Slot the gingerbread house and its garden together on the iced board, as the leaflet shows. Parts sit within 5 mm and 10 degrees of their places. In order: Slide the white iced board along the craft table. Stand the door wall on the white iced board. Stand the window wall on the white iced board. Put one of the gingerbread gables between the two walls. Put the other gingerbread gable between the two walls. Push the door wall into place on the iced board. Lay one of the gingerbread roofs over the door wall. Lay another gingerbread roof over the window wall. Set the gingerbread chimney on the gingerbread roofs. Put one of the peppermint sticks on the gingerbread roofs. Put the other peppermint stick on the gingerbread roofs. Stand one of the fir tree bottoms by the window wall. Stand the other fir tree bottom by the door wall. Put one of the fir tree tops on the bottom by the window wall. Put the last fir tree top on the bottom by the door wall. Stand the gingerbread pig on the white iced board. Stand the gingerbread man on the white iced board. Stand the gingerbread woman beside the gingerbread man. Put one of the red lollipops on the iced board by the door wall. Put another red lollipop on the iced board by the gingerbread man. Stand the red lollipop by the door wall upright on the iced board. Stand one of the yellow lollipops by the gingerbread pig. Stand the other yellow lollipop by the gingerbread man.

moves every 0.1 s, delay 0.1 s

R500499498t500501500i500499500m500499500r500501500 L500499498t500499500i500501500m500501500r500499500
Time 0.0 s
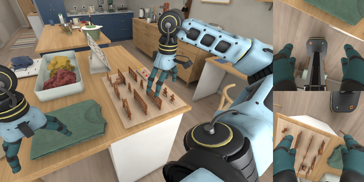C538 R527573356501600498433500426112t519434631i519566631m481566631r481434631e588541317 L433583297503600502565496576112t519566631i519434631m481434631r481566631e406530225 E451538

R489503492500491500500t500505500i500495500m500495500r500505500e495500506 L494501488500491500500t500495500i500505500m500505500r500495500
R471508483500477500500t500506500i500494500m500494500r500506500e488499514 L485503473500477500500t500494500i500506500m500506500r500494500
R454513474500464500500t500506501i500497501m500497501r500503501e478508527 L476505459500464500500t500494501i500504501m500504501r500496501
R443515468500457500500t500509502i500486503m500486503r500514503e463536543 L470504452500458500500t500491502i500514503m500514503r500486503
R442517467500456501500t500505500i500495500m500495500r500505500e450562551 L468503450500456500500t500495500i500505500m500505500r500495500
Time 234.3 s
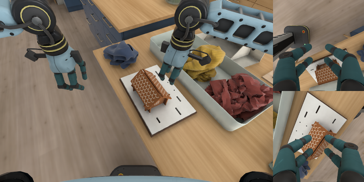C555 R534587330502600500451501413028t519478630i519521631m481521631r481479631e598541292 L450582319502600504498496600029t519523631i519477631m481478631r481522631e387526273 E500555

R554491472499454499500t500500501e541504459
R539494479499468499500i500501500m500501500
R521497488499483499500
hold
hold
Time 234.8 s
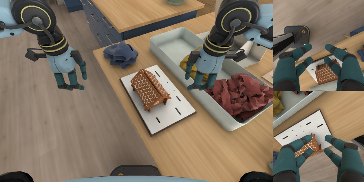C555 R549584322502600501498501400029t519478631i519522631m481522631r481477631e613542278 L450582319501600504498496600029t519523631i519477631m481478631r481522631e387526274 E500555

hold
hold
B499499500
B495496500
B488490501
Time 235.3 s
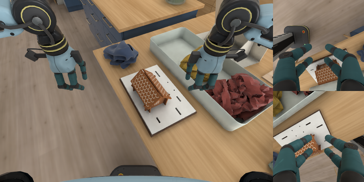C555 R550585322503600500498500400029t519478631i519522631m481522631r481477631e613542278 L450582319502600504498496600029t519523631i519477631m481478631r481522631e388526273 E500555

B481484502
B474479502
B468475502
B463471502
B459467503
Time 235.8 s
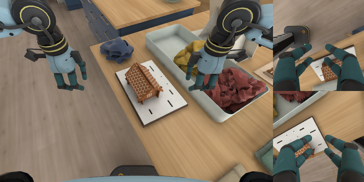C555 R550584321503600500498501400029t519478631i519522631m481522631r481477631e612542279 L450582319502600504498496600029t519523631i519477631m481478631r481522631e386526275 E500555

B455463503
B451460503
B448458504
B446456504
B444455504
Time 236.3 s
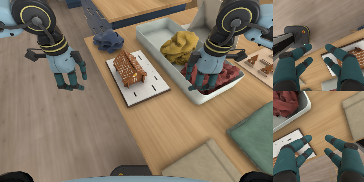C555 R550585321502600500498500400029t519478631i519522631m481522631r481477631e611542280 L450582319501600504498496600029t519523631i519477631m481478631r481522631e385526276 E500555

B444455504
B444455504
B446456503
B448457503
B450460503
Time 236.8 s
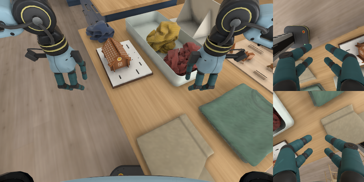C555 R550585322502600501498501400029t519478631i519522631m481522631r481477631e611542281 L450582319501600504498496600029t519523631i519477631m481478631r481522631e385526276 E500555

B453463503
L499500499 B458466503
B463469503
B468474503
B474479502
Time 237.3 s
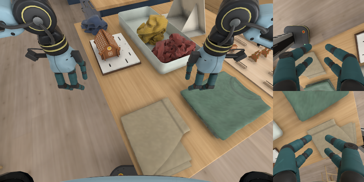C555 R550585322502600501498501400029t519478631i519522631m481522631r481477631e611542280 L450582320501600504498496600029t519523631i519477631m481478631r481522631e386526276 E500555

B480484501
R498499500500499500500 B486489501
B493494500
B498497501
R498500500 B498496503
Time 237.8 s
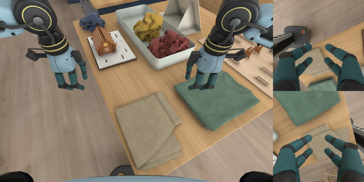C555 R550584322502600501499501400029t519478631i519522631m481522631r481477631e613543279 L450582320501600504498496600029t519523631i519477631m481478631r481522631e387526274 E500555

B496492507
B495486511
B493481515
B491477518
B489473521
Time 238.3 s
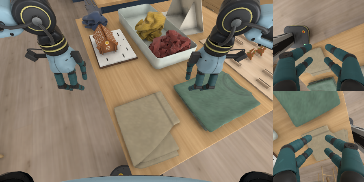C555 R550584322502600501499501400029t519478631i519522631m481522631r481477631e613542277 L450582319502600504498496600029t519523631i519477631m481478631r481522631e387526274 E500555

B487469524
B486465527
B484460530
B483456534
B482453537
